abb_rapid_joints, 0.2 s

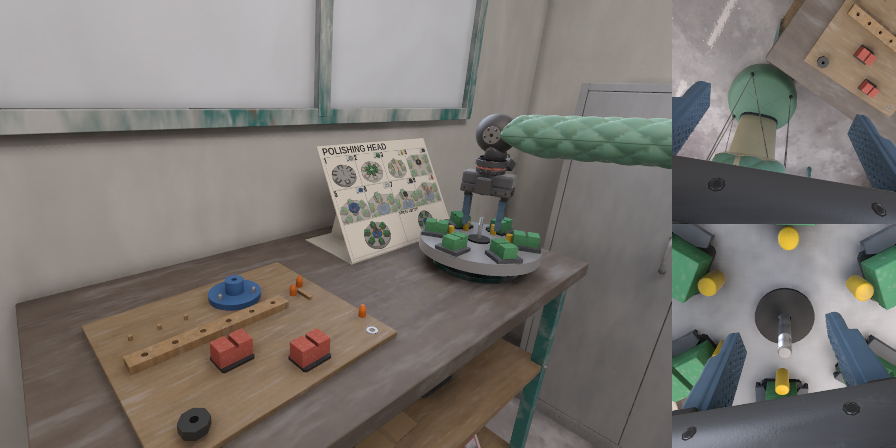R joints 89 117 -91 108 90 -88 89, 346 -865 112, 0 0 -100, -99 15 0, 64. L joints 118 25 -80 98 -61 107 -100, 638 -24 531, 0 0 -100, 0 -100 0, 110. Torso joints 639. Camera 272 71 401, 42 -84 -33, -89 -46 4
T_ROB_R: MoveAbsJ [89.2,117.5,-91.0,107.8,89.6,-87.9,89.1], vmax, fine, tool0;
T_ROB_R: g_MoveTo 64.3;
T_ROB_L: MoveAbsJ [117.9,25.4,-79.7,98.3,-60.8,106.7,-100.4], vmax, fine, tool0;
T_ROB_L: g_MoveTo 110.0;
Set_torso [639.5];

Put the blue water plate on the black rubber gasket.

T_ROB_R: MoveAbsJ [90.7,117.1,-86.7,108.1,90.8,-93.6,89.7], vmax, fine, tool0;
T_ROB_L: MoveAbsJ [117.8,25.4,-79.8,98.3,-60.9,106.7,-100.4], vmax, fine, tool0;
Set_torso [640.4];
